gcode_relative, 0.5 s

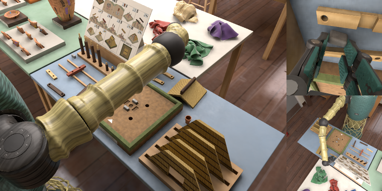R 884 -117 4, -46 21 -86, -40 -91 0, 29. Base. Camera -41 -617 877, 59 37 -72, 53 -85 0

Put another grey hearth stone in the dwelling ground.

G91 G1 X-0.6 Y-0.3 Z96.2 A0.0 B0.0 C0.0 S21.2
